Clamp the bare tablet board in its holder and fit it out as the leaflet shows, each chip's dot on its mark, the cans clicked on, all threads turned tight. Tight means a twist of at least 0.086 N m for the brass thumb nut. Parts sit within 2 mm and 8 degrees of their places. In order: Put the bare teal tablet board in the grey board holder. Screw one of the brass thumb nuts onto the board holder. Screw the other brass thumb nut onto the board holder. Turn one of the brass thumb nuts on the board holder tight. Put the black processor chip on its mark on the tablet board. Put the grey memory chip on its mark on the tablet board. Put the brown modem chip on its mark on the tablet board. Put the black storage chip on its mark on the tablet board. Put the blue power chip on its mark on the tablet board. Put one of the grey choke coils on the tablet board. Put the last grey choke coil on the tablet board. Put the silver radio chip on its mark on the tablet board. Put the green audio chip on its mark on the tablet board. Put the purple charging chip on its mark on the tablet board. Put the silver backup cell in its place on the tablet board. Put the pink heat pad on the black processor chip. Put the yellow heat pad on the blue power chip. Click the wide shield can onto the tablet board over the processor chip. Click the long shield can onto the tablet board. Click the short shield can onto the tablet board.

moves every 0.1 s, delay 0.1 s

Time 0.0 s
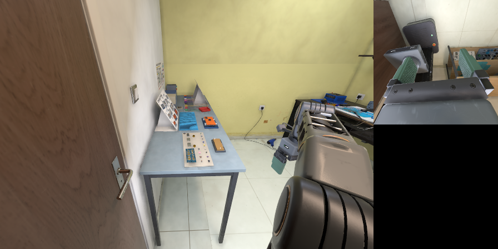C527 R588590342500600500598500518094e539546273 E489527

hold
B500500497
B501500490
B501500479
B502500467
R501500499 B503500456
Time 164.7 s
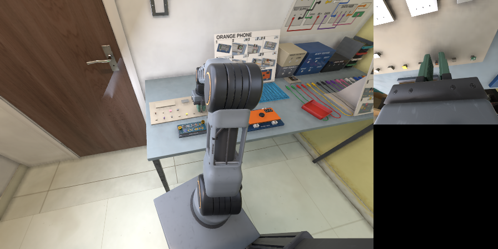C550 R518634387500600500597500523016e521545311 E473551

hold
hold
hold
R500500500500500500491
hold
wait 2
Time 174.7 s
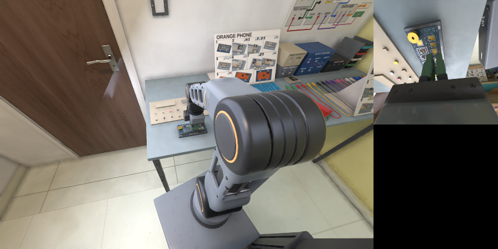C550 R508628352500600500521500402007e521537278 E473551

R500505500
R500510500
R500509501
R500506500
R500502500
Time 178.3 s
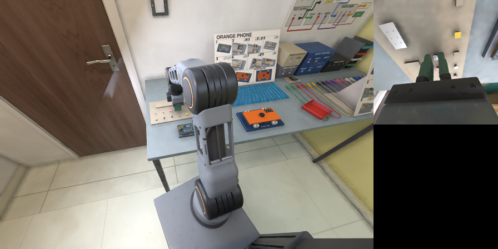C550 R486634387500600500522500402015e510547314 E473551

R500502500
hold
hold
hold
R501498500
R501496500
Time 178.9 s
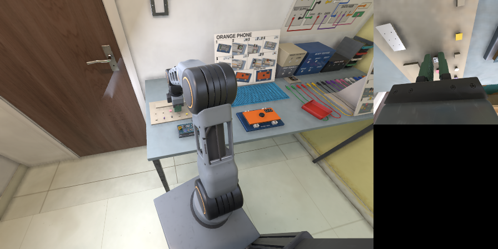C550 R486635387500600500522500403015e510547314 E473551

R500499500
R499503500
hold
hold
hold
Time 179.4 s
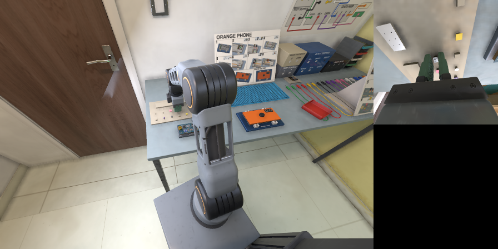C550 R486635387500600500522500402015e510547314 E473551

R500500500500500500493
hold
hold
hold
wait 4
R500495500500482500496
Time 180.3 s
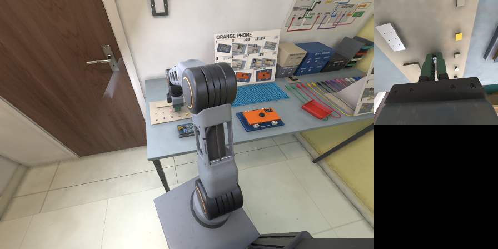C550 R486635387500600500522500402008e510547314 E473551

R501492499500463500500
R505492493500452500500
R510495486500449500509
R514495480500446500500
R517496477500443500500
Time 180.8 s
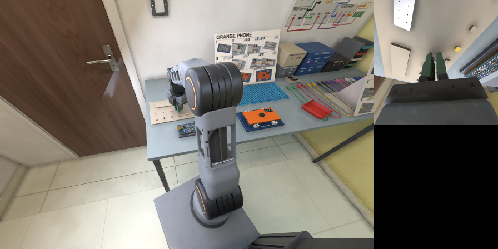C550 R491631381500600501591500459008e512544309 E473551

R518497476500442500500
R519497474500440499500
R519497473500440499500
R520497472499439499500
R520497472499440499500
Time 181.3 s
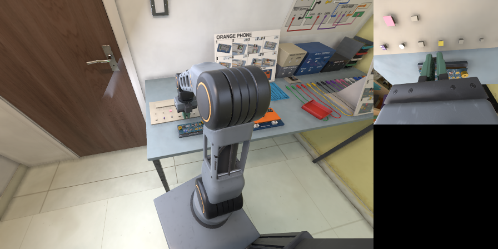C550 R500630368500600500585500552009e517539295 E473551

R519498473500442500500
R518498474500444500500
R517498476500446499500
R515498479500450499500
R513499482500457500500
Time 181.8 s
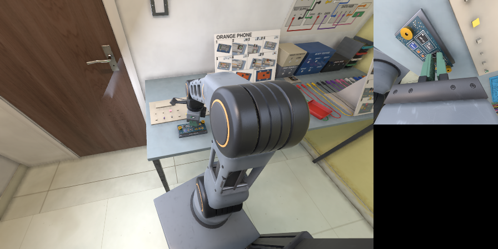C550 R509629355500600501503499600009e521537281 E473551

R508500490499474500500
R503500496499489499500
R500500500500498499500
hold
hold
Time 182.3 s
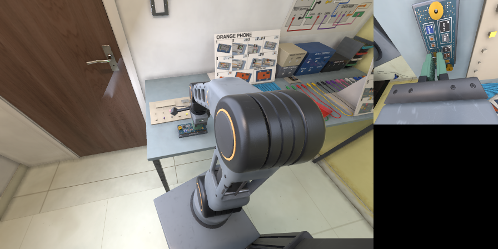C550 R511628352500600500479500598009e521537279 E473551

R500505500
R500509500
R500509500
R500505500
hold
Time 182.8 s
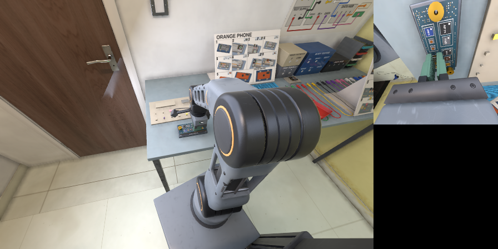C550 R511632352500600500479500598009e521537280 E473551

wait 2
R500499501
R499498501
R500499500
R500501500
R500502500
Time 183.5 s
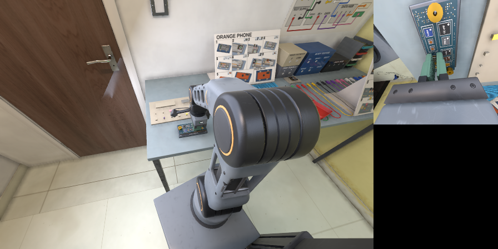C550 R511631352500600500479500598009e521537280 E473551

hold
hold
hold
R500499500
R500498499
hold
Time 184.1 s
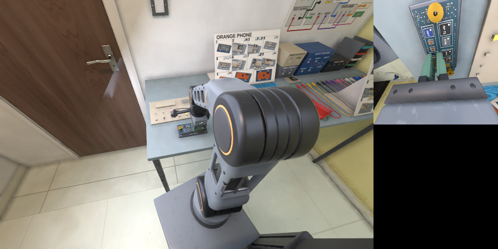C550 R511631352500600500480500598009e521537280 E473551

R500501500
hold
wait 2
R500500500500500500515
R500500500500500500504
hold
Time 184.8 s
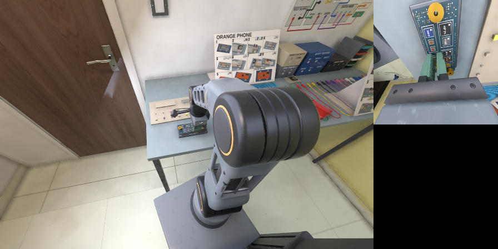C550 R511632352500600500479500598009e521537280 E473551

hold
hold
hold
hold
hold
R500496500
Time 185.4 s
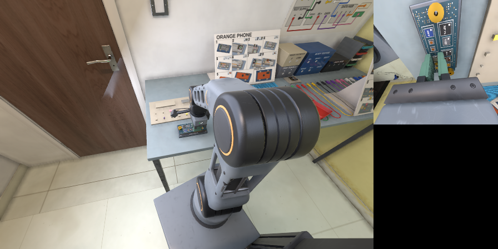C550 R511632352500600500479500598013e521537280 E473551

R501491502500502500500
R507486510500512500500
R514484520500525500504
R521486531500537501500
R527490540500545501500
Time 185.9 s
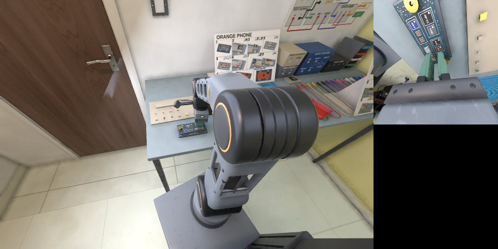C550 R516625360500600500511500599017e521538284 E473551

R531495546499551500500
R532498548500553499500
R532502546500552499500
R530506544500549500500
R525510537500542500500
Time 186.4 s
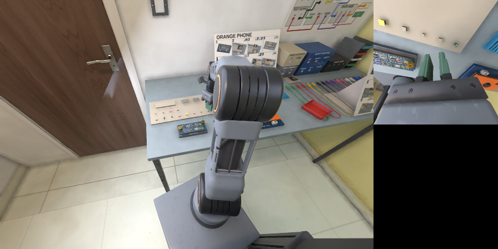C550 R534625385499600499590501544017e524542305 E473551

R519511528501532499500
R511507516501519499500
R503503506
hold
hold
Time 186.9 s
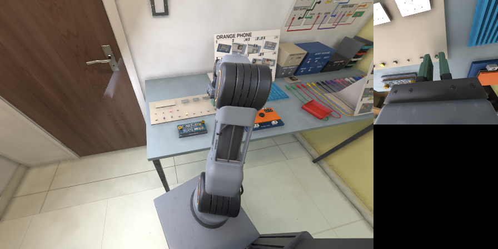C550 R537628391500600500598500522017e527546313 E473551

R500508500
R500514500
R500516500
R500512500
R500508500
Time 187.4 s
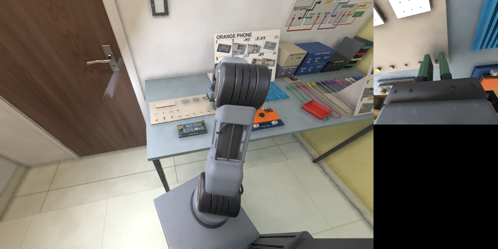C550 R537633391500600500597500523017e527547315 E473551

R500505500
hold
hold
hold
R500497500
R500496500
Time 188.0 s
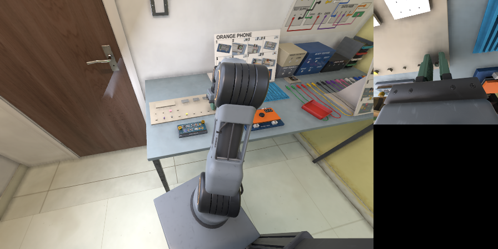C550 R537634391500600500597500523017e527547315 E473551

R500498500
R500502500
R500503500
hold
hold
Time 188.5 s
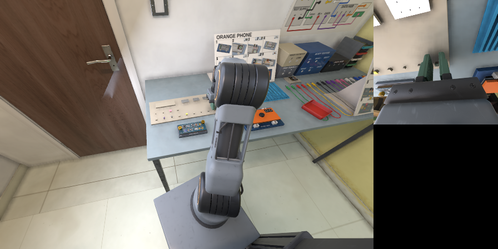C550 R537635391500600500597500523017e527547315 E473551

hold
R500500500500500500491
hold
hold
hold
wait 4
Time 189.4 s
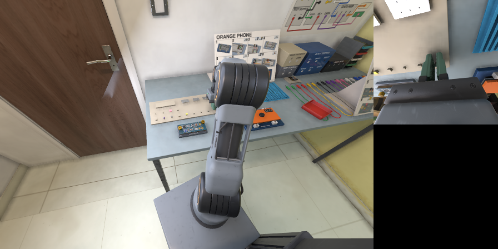C550 R537635391500600500597500523008e527547315 E473551

R500496500500510500496
R499490499500521500500
R495483491500530500500
R490479481500536500509
R484477469500541501500
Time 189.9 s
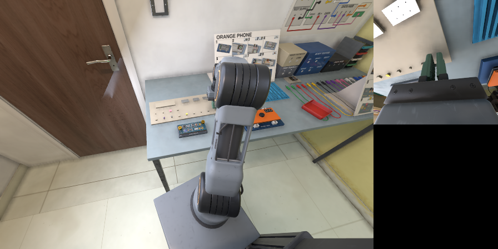C550 R536630388500600500600500491008e526544310 E473551

R480477461500545501500
R476481454499546500500
R474487450499546500500
R474498451499543501500
R477509455499540501500
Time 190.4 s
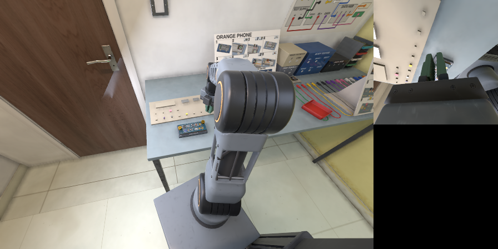C550 R525620367500600501562500422009e522538286 E473551

R482519466499534500500
R488523477500527500500
R494517488500515501500
hold
R500500500500501500500
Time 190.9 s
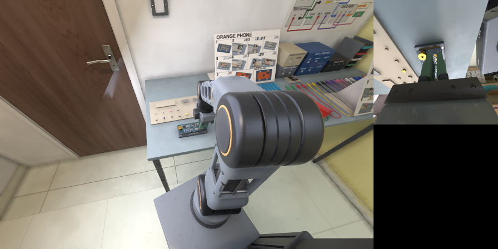C550 R518629353500600500521500402009e521537279 E473551

hold
hold
R500505500
R500509500
R500509501
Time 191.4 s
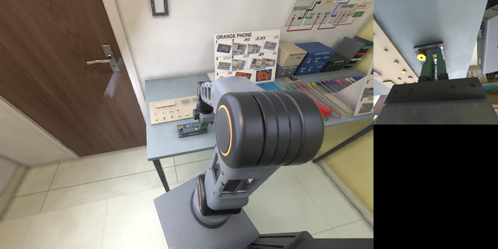C550 R518630354500600500520500402009e521537280 E473551

R500505500
R500503500
hold
R500500500
hold
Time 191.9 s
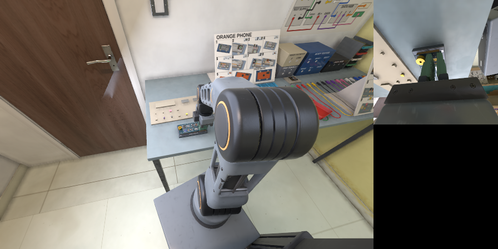C550 R518632354500600500520500402009e521537281 E473551

hold
R500499500
R500498500
R500499500
R500501500
hold
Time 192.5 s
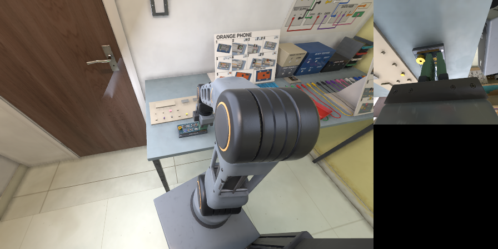C550 R518631354500600500520500402009e521537281 E473551

R500501500
hold
hold
R500500500500500500515
R500500500500500500504
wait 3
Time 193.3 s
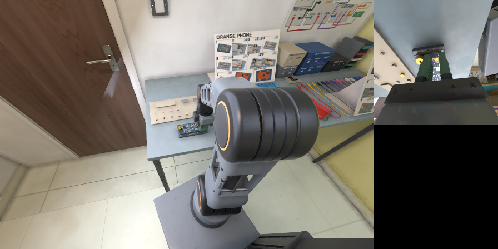C550 R518632353500600500520500402023e521537281 E473551

hold
hold
hold
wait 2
R500486500
R498474500500498500500
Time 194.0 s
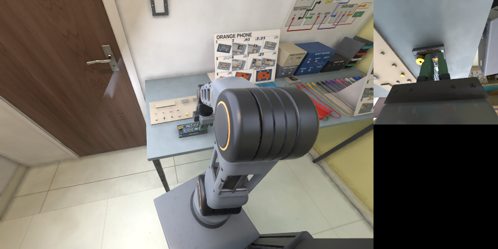C550 R518631354500600500520500402013e521537280 E473551

R487475504500487500500
R474486509499475500500
R461493515499462500500
R452496517500454500500
R446498519500448500500
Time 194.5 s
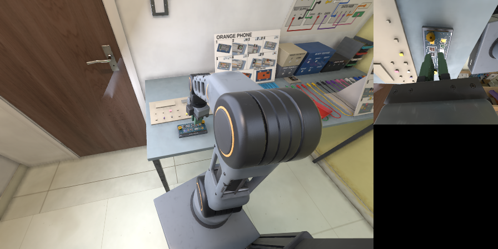C550 R505622358500600500558500419013e520538284 E473551

R444500520500445501500
R444501520500445501500
R447501518500449501500
R454501515500457501500
R464501513500466501500
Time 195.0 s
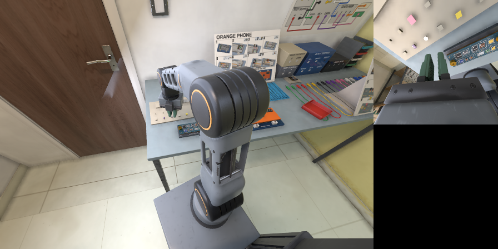C550 R478622368500600499600500499013e511541298 E473551

R480501507501481501500
R493501503501493501500
hold
R500500500500500500500
R500503500
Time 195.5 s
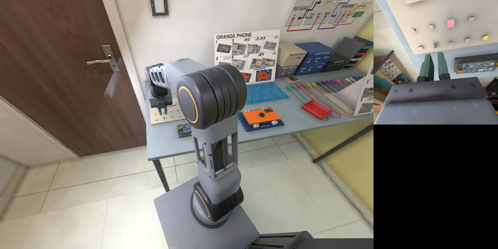C550 R470623370500600500597500523013e509542301 E473551

R500517500
R500532501
R500530501
R500518500
R500508499
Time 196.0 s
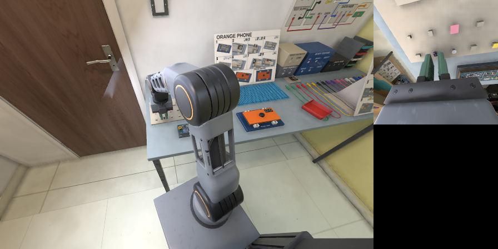C550 R470633371500600500597500523013e507544305 E473551

R500504500
R500502500
hold
hold
hold
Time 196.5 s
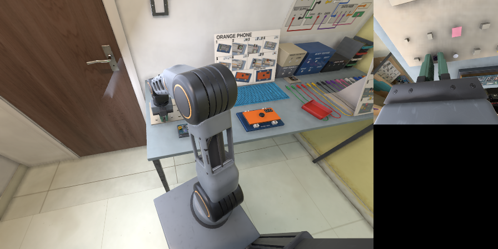C550 R470635370500600500597500523013e506544305 E473551

R500500500500500500495
hold
hold
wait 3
R500500500500500500497
hold
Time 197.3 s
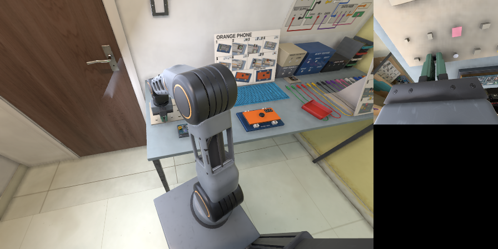C550 R470635370500600500597500523007e506544305 E473551

hold
R500496500
R502490500
R509481497
R518475493500501500500
